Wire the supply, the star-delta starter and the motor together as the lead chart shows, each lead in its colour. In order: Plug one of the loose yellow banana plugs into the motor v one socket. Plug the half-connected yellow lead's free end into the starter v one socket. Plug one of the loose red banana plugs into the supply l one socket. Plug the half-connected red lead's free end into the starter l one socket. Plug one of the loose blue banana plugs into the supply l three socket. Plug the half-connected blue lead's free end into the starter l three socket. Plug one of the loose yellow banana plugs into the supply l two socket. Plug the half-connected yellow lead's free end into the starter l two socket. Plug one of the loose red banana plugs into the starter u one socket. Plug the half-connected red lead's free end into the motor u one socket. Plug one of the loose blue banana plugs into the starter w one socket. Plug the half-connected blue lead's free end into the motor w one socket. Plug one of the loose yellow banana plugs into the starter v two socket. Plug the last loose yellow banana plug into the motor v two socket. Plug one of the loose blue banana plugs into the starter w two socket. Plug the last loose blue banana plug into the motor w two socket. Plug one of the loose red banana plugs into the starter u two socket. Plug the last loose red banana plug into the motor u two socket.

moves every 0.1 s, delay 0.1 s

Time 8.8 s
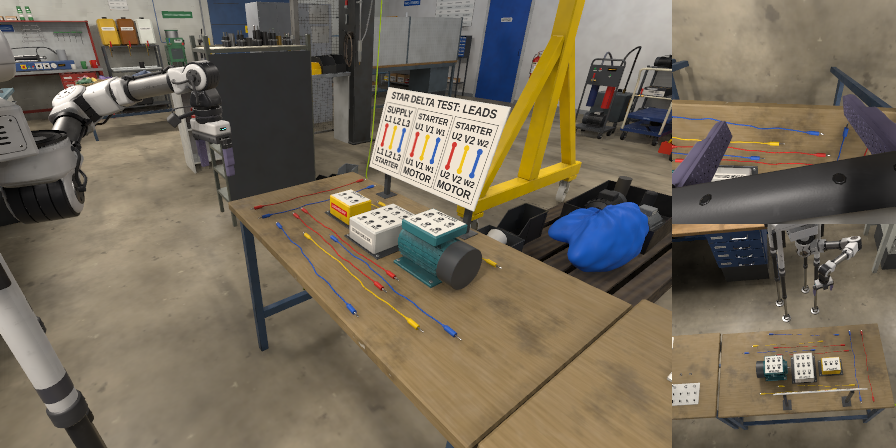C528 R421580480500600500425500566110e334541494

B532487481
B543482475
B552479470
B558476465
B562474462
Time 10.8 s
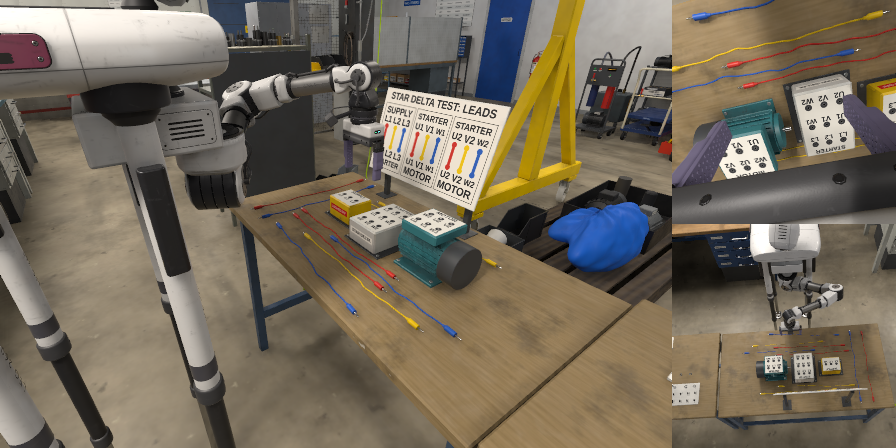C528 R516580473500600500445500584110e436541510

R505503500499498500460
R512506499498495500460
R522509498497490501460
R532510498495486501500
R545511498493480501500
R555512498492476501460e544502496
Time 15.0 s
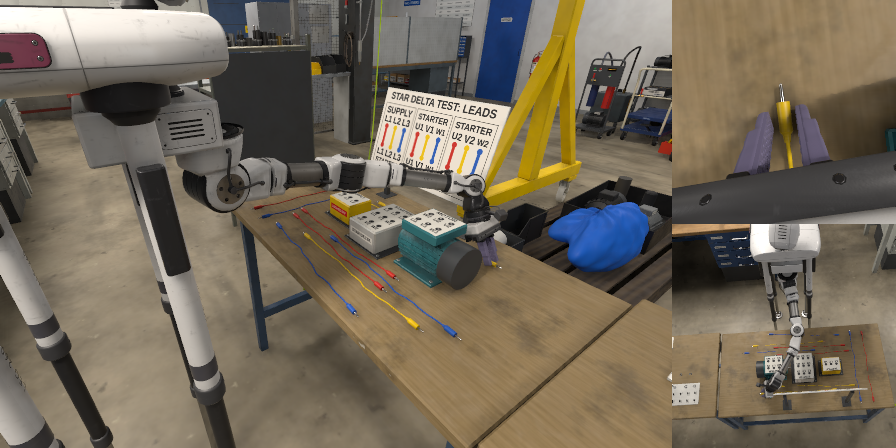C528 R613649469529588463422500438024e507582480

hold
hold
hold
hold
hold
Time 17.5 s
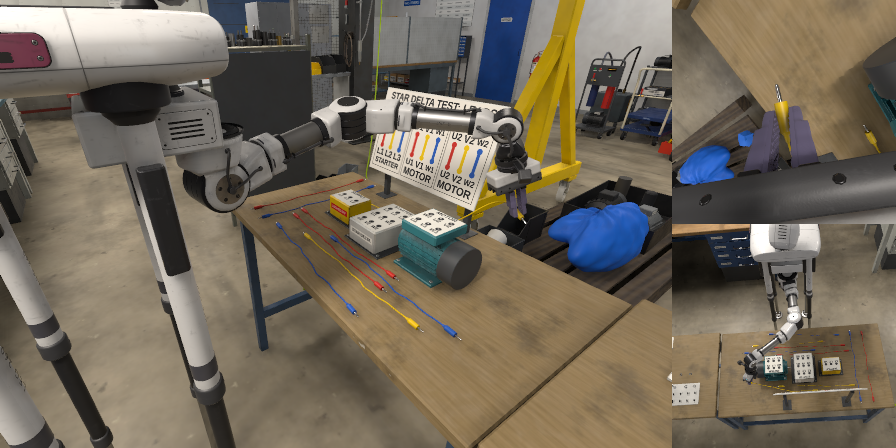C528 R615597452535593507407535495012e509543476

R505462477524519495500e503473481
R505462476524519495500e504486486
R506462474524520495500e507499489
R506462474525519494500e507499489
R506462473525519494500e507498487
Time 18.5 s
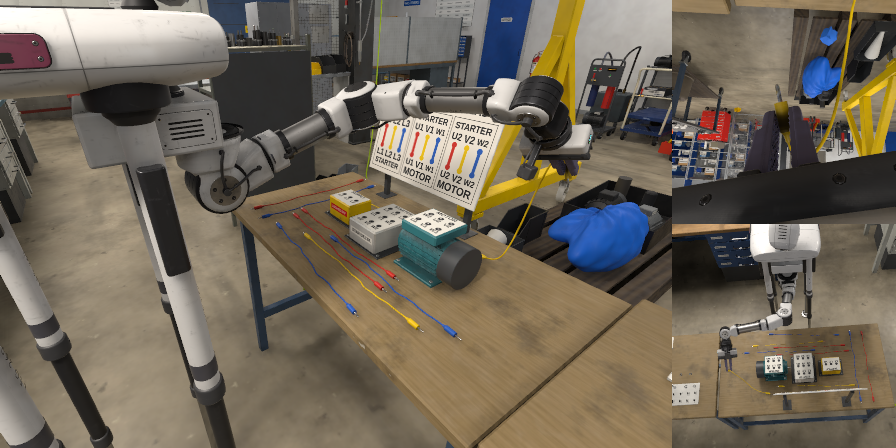C528 R622561425568562540438519576012e515536462

R515485473517514496500e509504485
R517489474515512497500
R517490476512509497500
R515489477509507497500
R514485479505505498500
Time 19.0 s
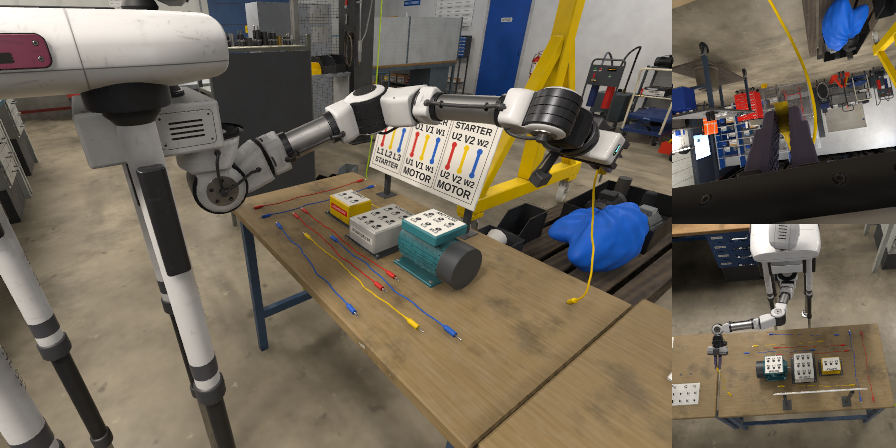C528 R629555413578548539455501589011e519536453

R512483481503503499500
R510484485
R507487489
R503491497
R498494504
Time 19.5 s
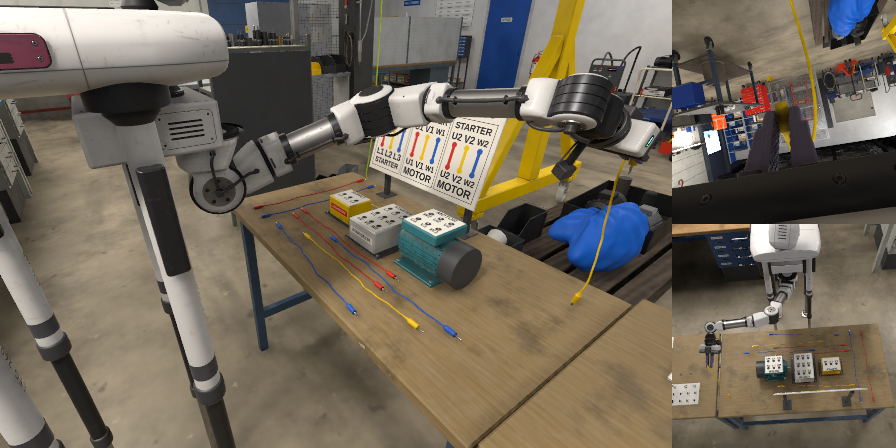C528 R634548406580546538457499590011e521535444

R492499514
R486503520e493505527
R480509524e491508534
R475514525e487507538
R470519525e483504540
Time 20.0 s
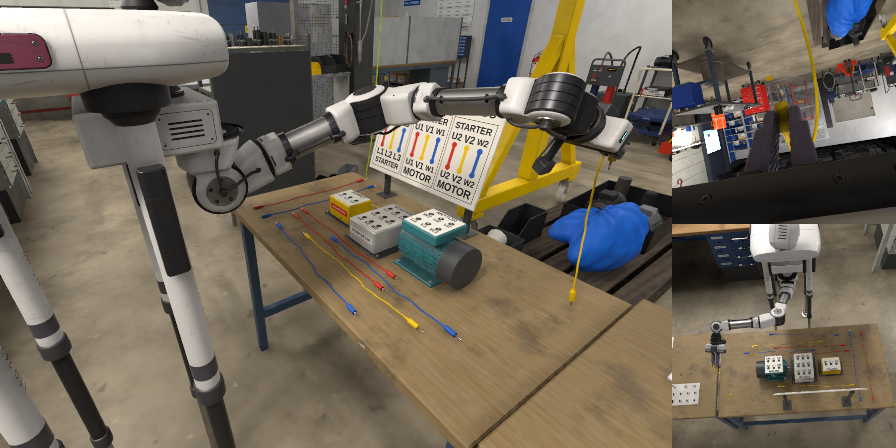C528 R626550415580546538457499590011e517537458

R465523526e480505541
R461527527e477507542
R459528527e474507541
R458530525e474509538
R457531523e473509535
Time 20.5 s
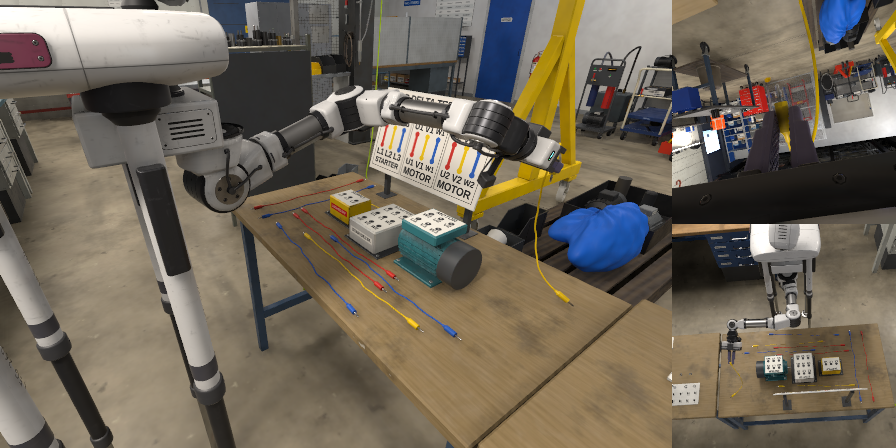C528 R607563428580546538457500590011e506540478

R456532522e472512534
R455531524e470512532
R455532525e468512531
R456532525e466513530
R456533523e466513527
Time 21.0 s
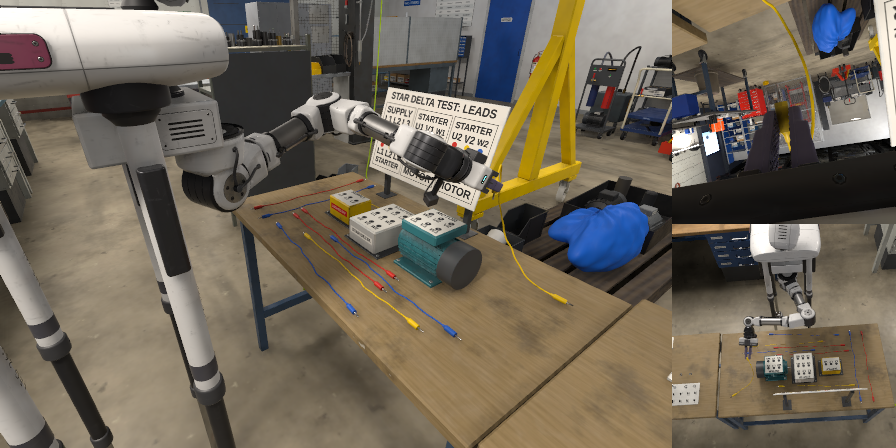C528 R584578440580546538457500591011e490546495

R457533523e465513524
R460531525e462512523
R464528529e458512522
R470524531e457510519
R477520530e460509516
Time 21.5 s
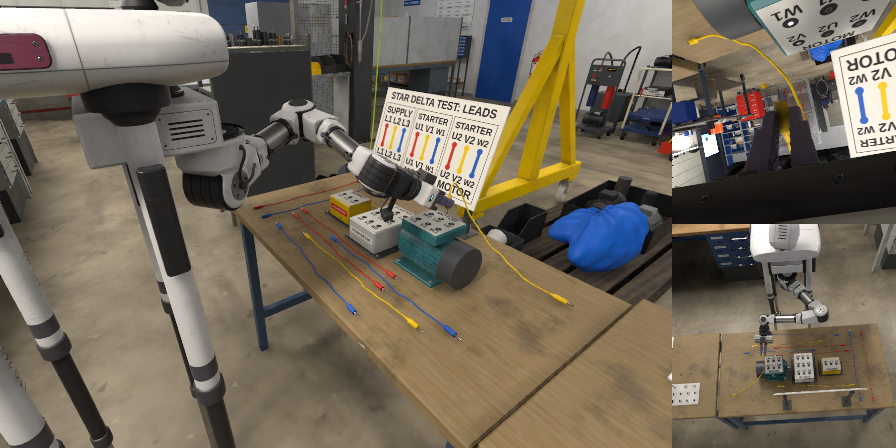C528 R565593454580546538457499590012e470552507

R486517527e466508512
R493515523e475508508
R497510514e486505504
R499504506
R500501500
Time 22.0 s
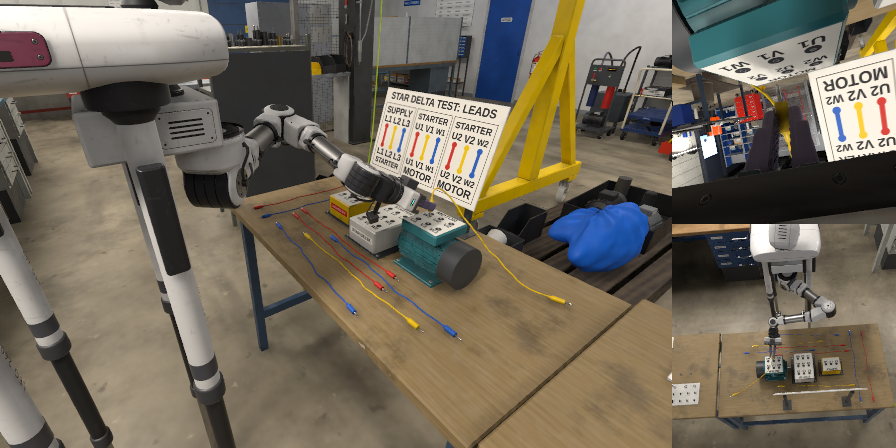C528 R561599463580546538457499590012e459555510

hold
hold
R500504502
R500507504
R500508504
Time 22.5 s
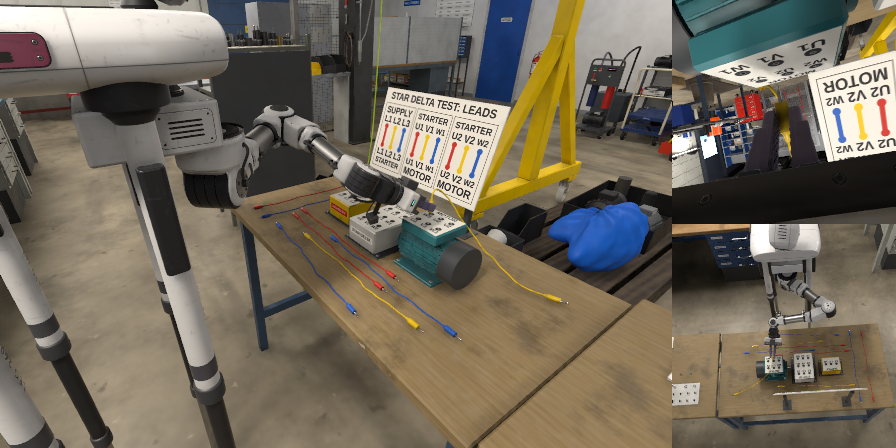C528 R561601464580546538457499590012e459556511

R500505502
hold
R500501500
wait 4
R500502500
R500503499
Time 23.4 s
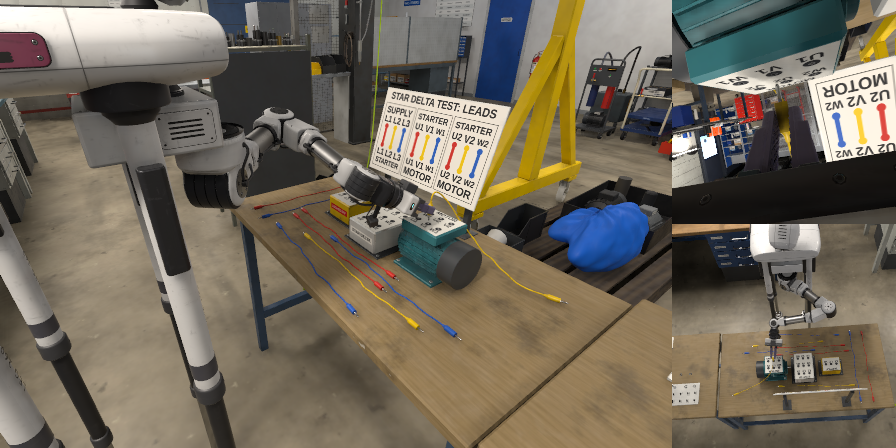C528 R561602464580546538457499590012e459558511

R500504500
R500504500
R500504500
R500505499
R500506499
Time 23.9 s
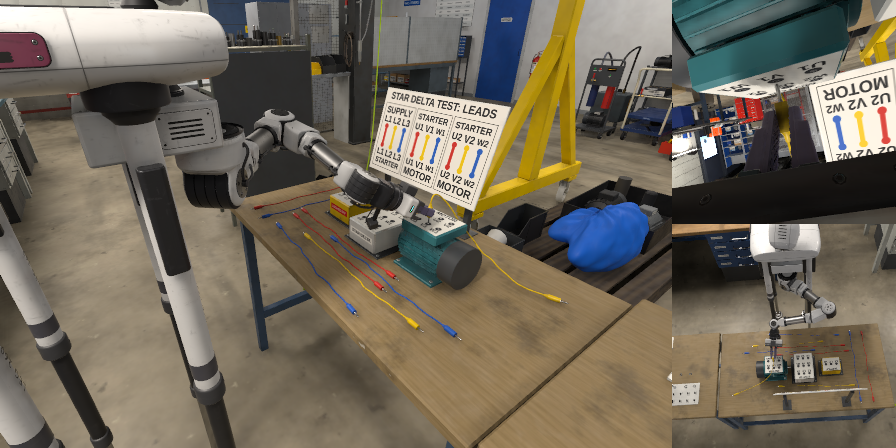C528 R561604464580546538457499590012e459559511

R500506499e503501499
R500506500
R501506499
R501507499
R501508499
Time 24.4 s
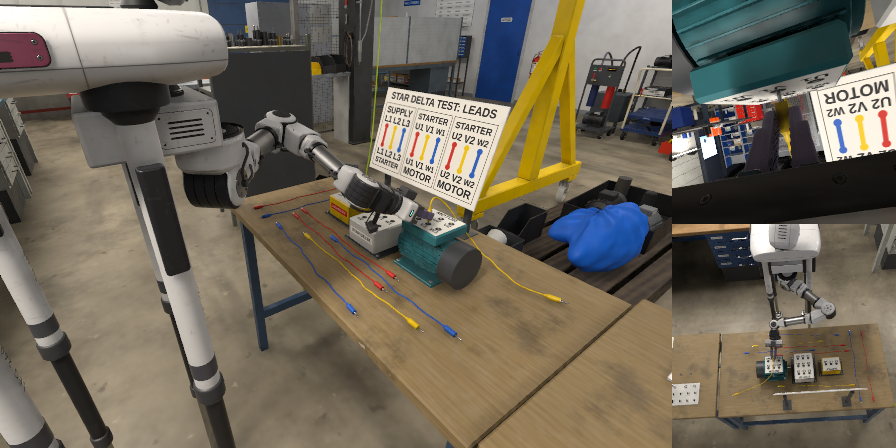C528 R561607464580546539457499590012e460561511

R501508499
R501508499
R501509499
R501511500
R501510500
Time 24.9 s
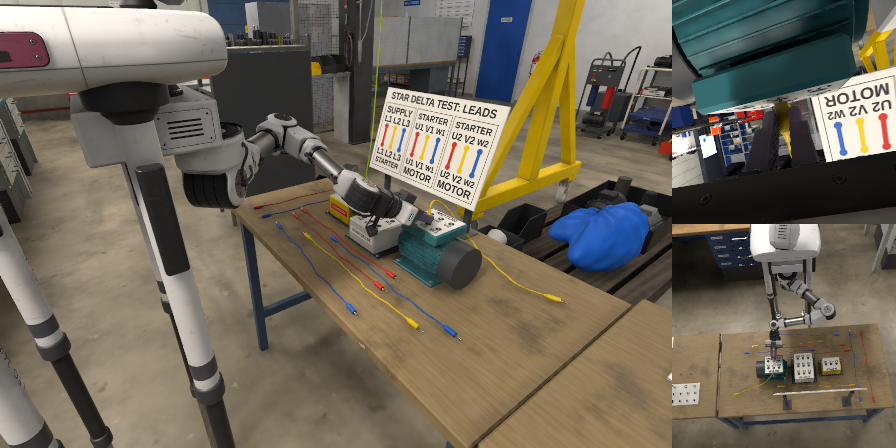C528 R561609464580545539457499590012e460563511

hold
R501508500
R501506500
R501504500
R501502500e500496500
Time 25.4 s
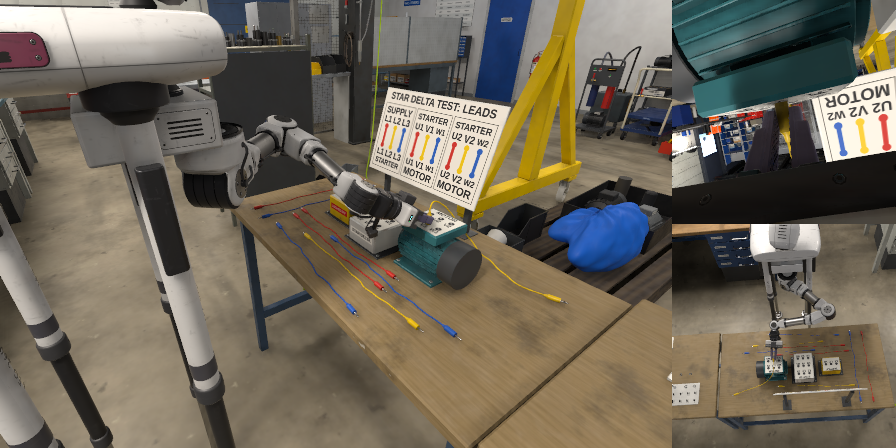C528 R561609464580545539457499590012e460563511

R501500500e499494501
R501498500e500495500
R501497500e500497500
Re500499500
R500498500
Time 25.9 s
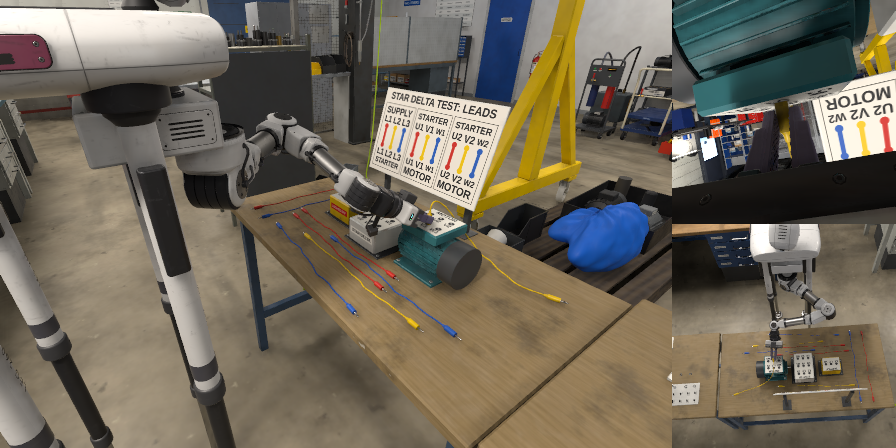C528 R561609464579547538457499590012e460561511

hold
hold
R500500500500500500500
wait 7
R500500500500500500514
R500500500500500500513
hold
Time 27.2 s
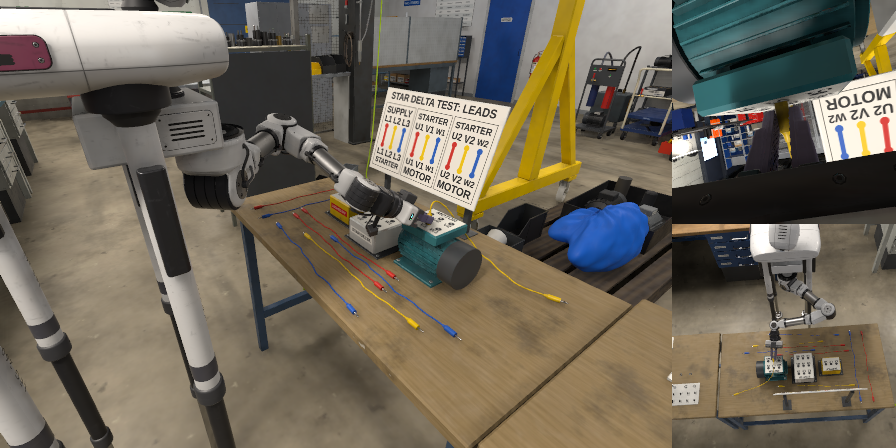C528 R561609464580547538457499590015e460562511

hold
hold
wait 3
R501500500
R502500500500500499500 B499501500
R504500499 B497503500
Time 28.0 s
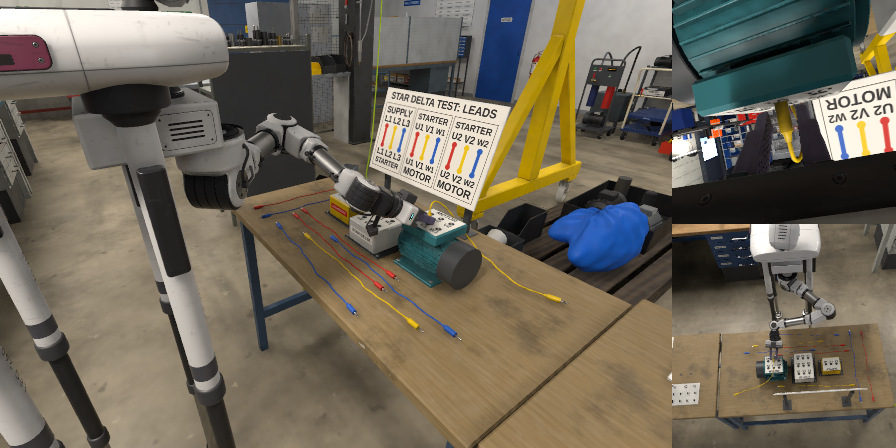C528 R562609464580547538457499590025e460562511

R506500499 B495504500
R509499499 B493505500
R511500498 B492507501
R513500497 B490508501
R514500498 B489509501
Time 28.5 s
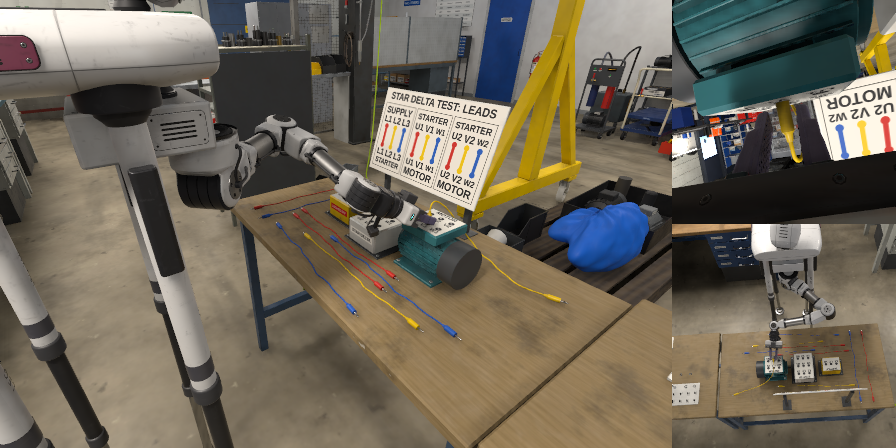C528 R562609464580546538457500590025e459563510

R515500498e512498497 B488509500
R516500496 B488510500
R517499497 B488511500
R517499497 B487511501
R517500498 B487511501
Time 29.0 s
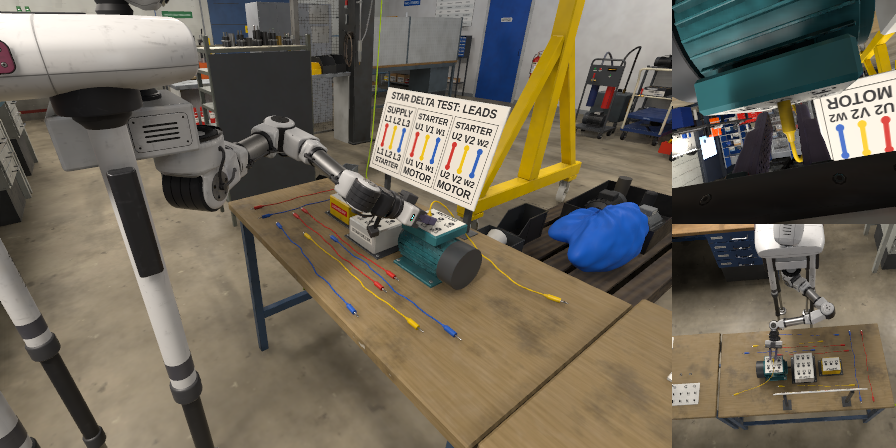C528 R562609464580546538457500590025e458563509

R517500497 B487511501
R516500497 B488510501
R515500497500501500500e513498496 B488510501
R514500498 B489509500
R512500498 B491508500
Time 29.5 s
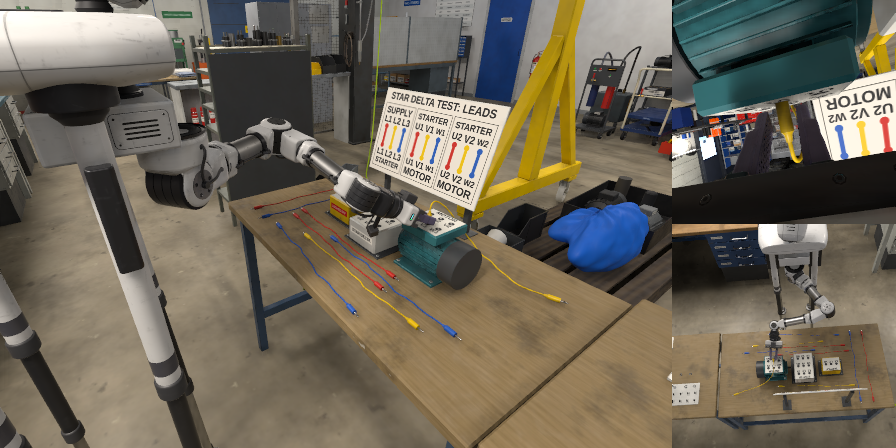C528 R562609464580546538457500590025e456563508

R510502498 B492506500
R509500499 B494505501
R506500498 B495504500
R503499499
R502500500
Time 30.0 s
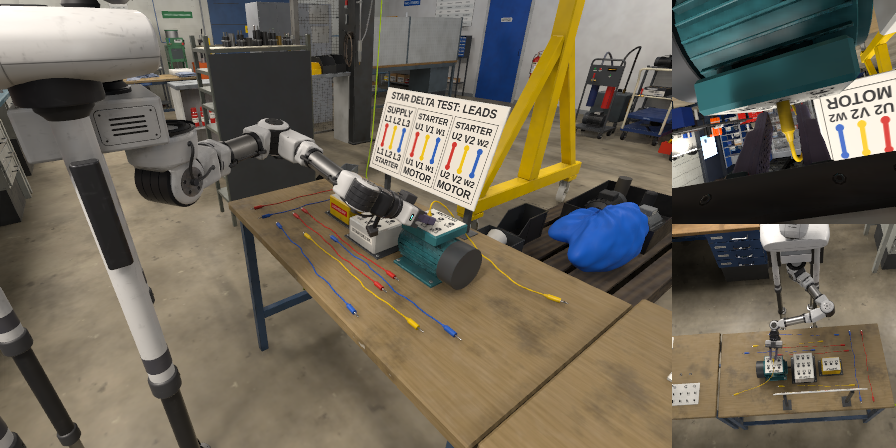C528 R562609463580546538457500590025e455564507

hold
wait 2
R500500500500500500496
hold
R500500500
R498498499500500500507
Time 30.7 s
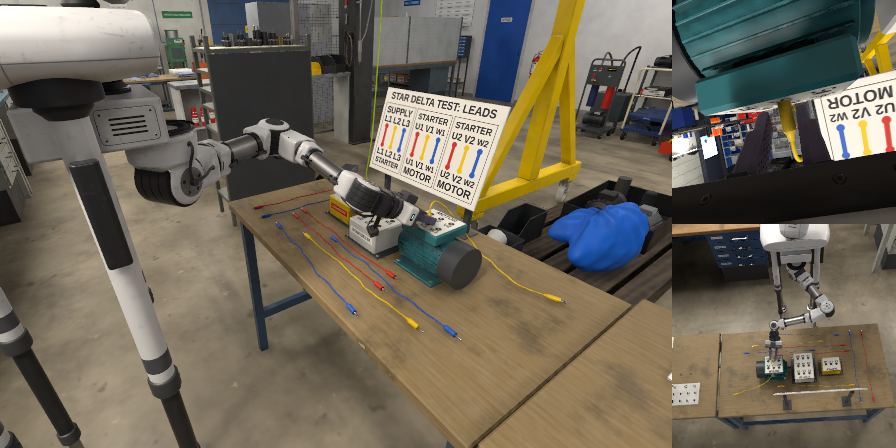C528 R562609464580546538457500590021e455564507

R496495498
R491491496
R486486494
R479480490e492488503
R475475487e492483503
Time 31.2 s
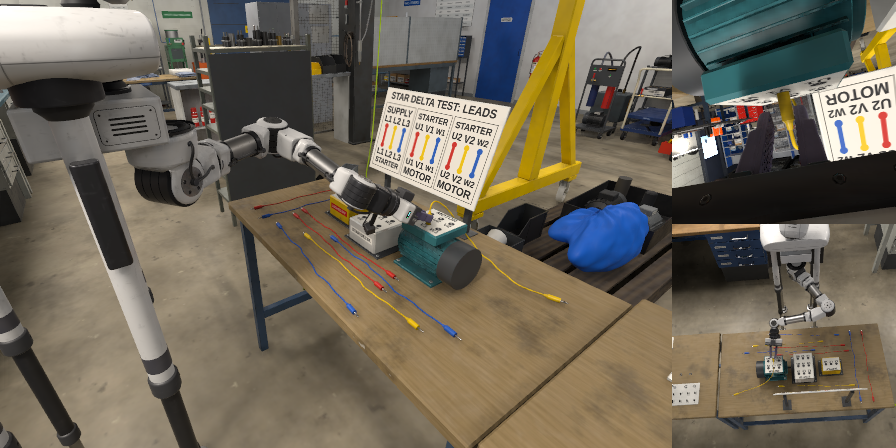C528 R558605462580546538457500590021e453562508

R471471485e492481502
R471469484e493481502
R479473485e498484499
R493477487
R513484490
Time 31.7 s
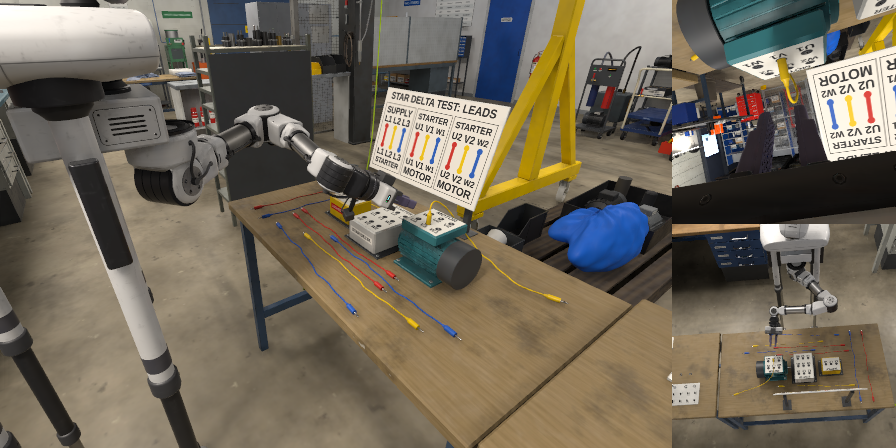C528 R545591454580546538457500590021e451553508

R529490492
R539494495e526497486
R541496497
R533497499
R521498499
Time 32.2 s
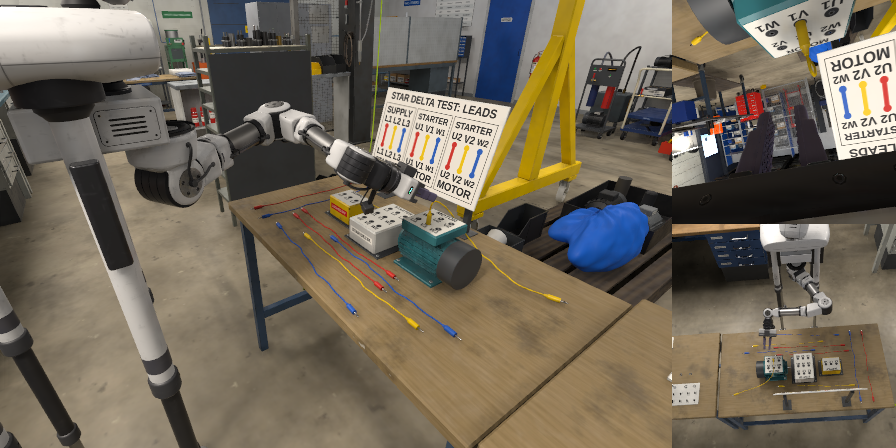C528 R561586451580547538457500590021e462553502

R510499499
hold
hold
hold
R500500501 B500499500
B500497500
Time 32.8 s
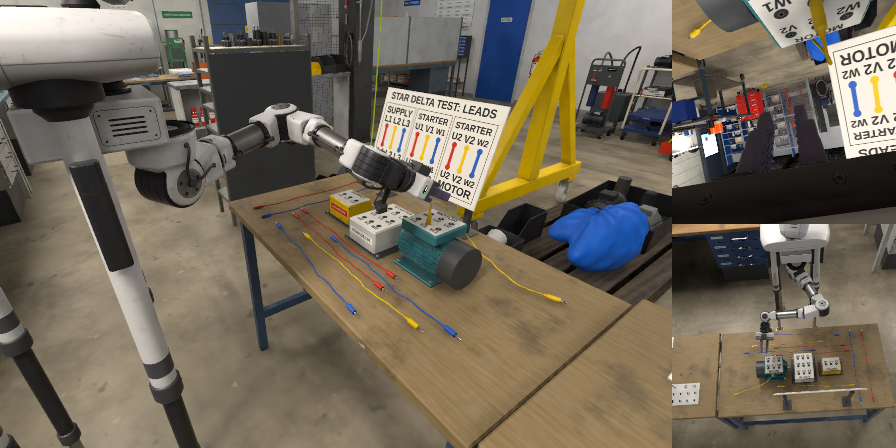C528 R565586451580546538457500590021e464553501

B501493500
B501489500
B501484500
B501481500
B502477500
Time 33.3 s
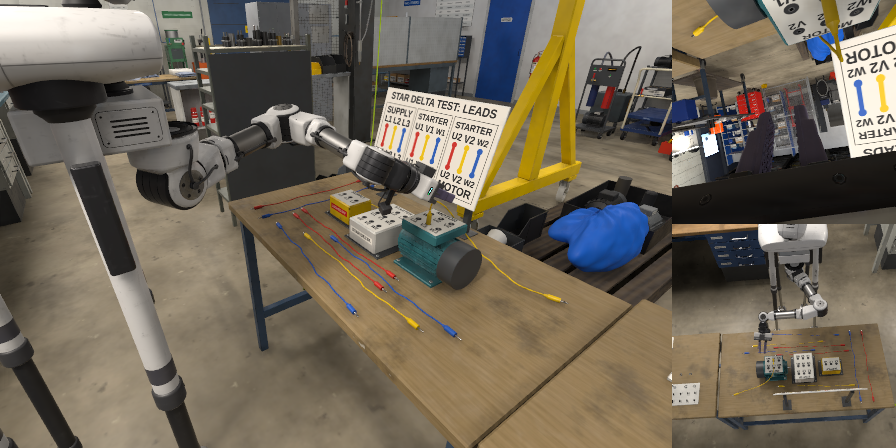C528 R568586447580546538457500590021e467553496

B502474500
B503471499
B503468499
B503465500
B503462500
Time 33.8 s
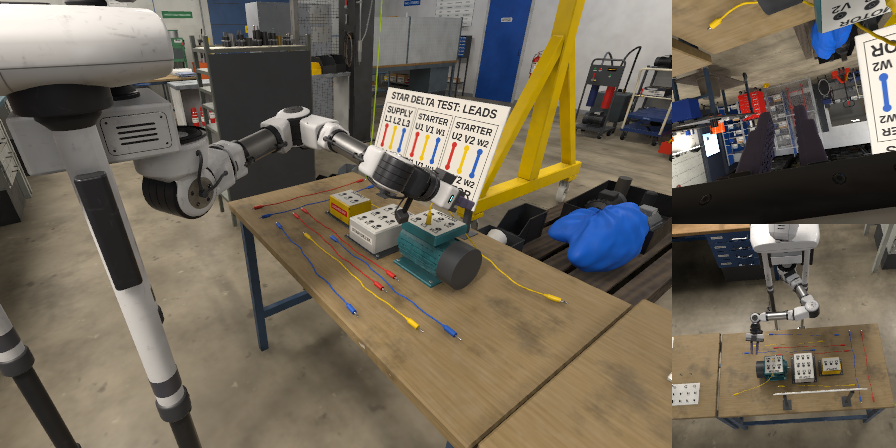C528 R577586436580546538458500591021e477553484

B503460500
B503458499
B503456500
B503454500
B504453500
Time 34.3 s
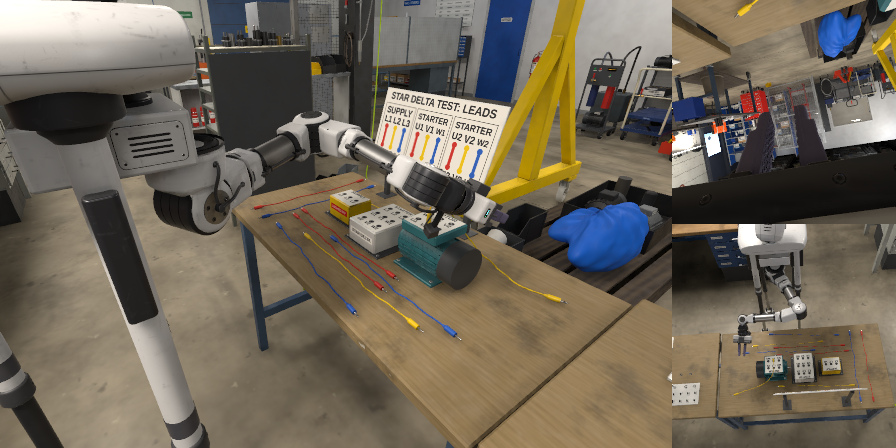C528 R589586419580546538457500591021e490553467

B504452499
B504452499
B504452500
B504452500
B503452500
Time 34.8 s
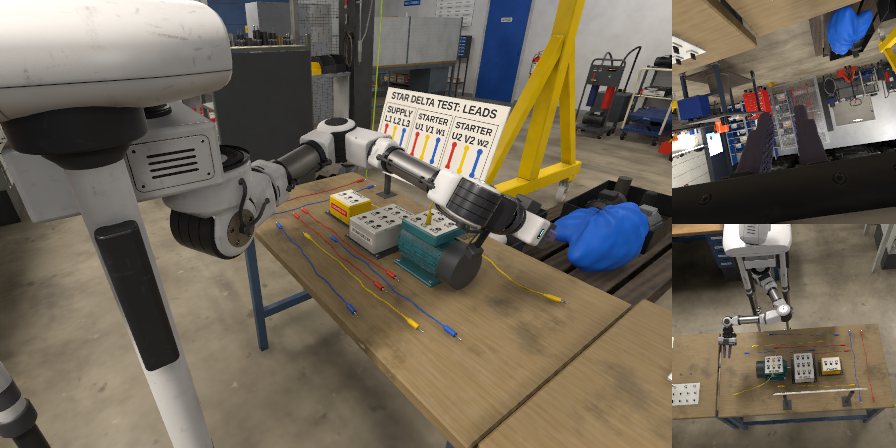C528 R605586399580546538458500591021e505553448

B503453499
B503454499
B504456499
R500500500 B504458500
B503460500
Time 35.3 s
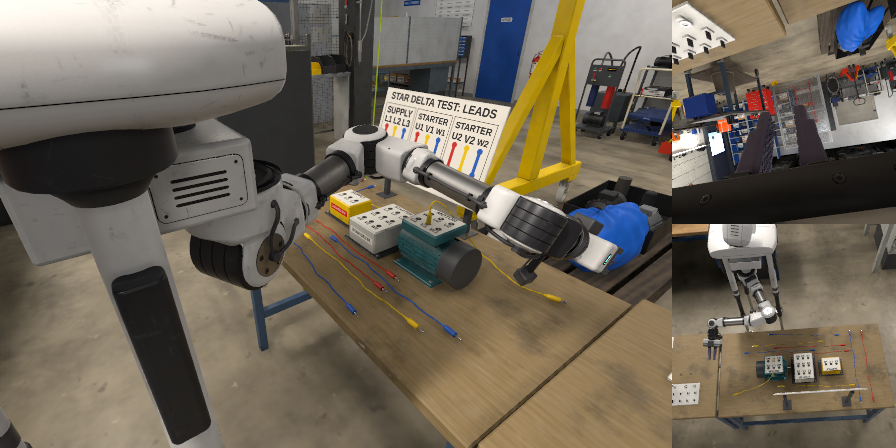C528 R619586380580546538458500591021e519553429

B503462500
B503464500
B503467500
B502471500
B502474499
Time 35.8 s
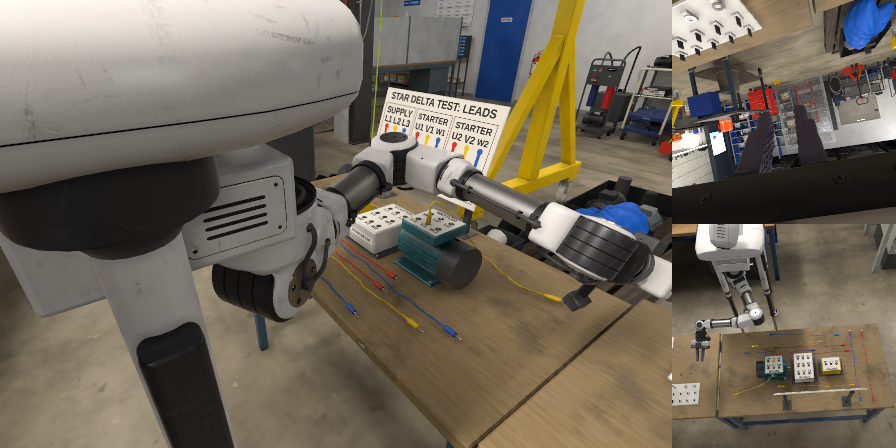C528 R630586366580546538458500591021e530553415

B502477499
B501481500
B501485500
B501489500
B501492500
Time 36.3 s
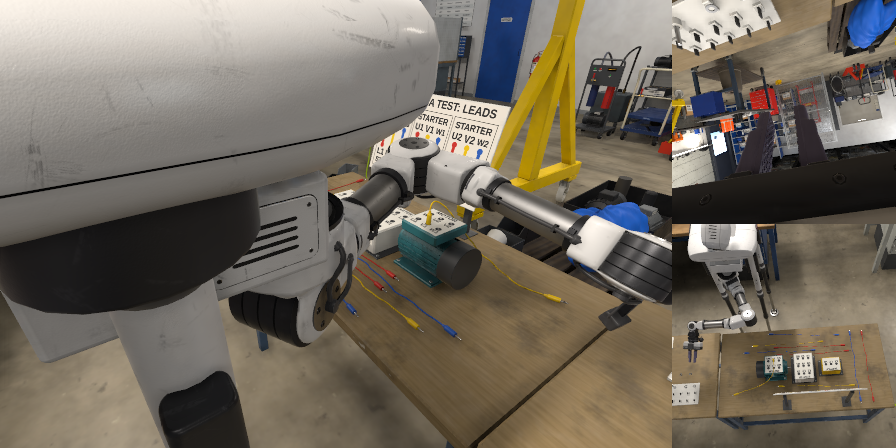C528 R636586357580546537458500591021e536553408

hold
hold
hold
hold
hold
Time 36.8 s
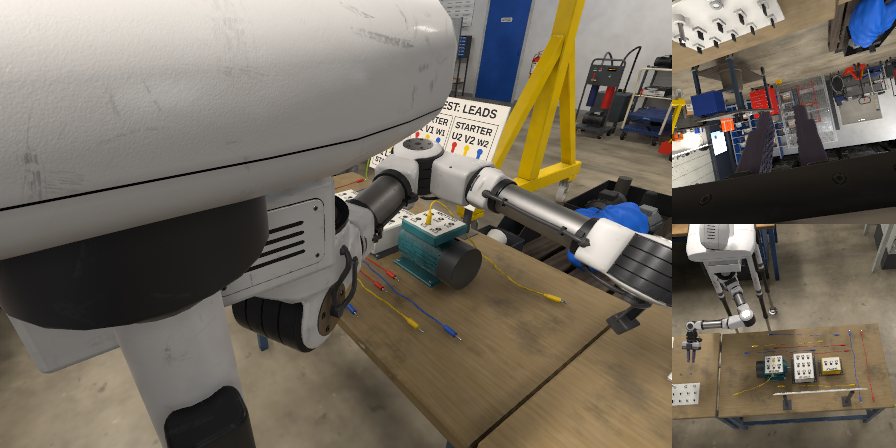C528 R637586357580546537458500591021e536553407

R500502503498499500529
R499504507495497501500
R500508514491493501500
R500511519486491501500
R499514525481488502500
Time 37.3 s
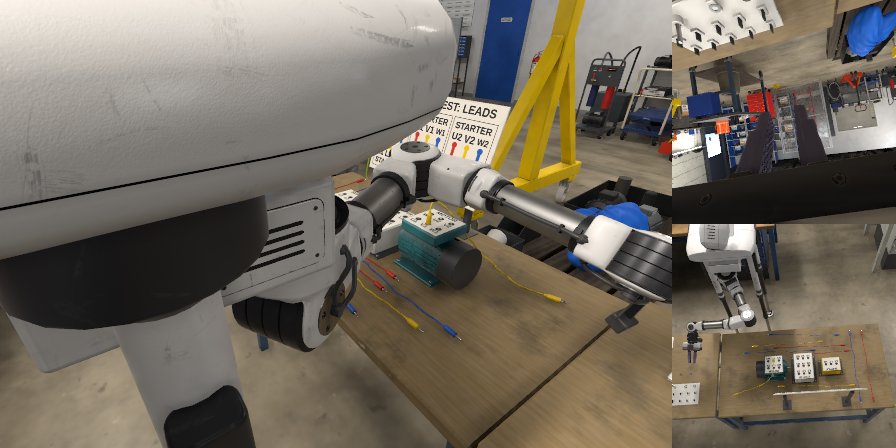C528 R637588360577550538452507588031e535557409

R498516530478485503500e487520509
R498519532476483503500
R497521533474483503500
R497522533474483503500
R498521534474483503500e486526505
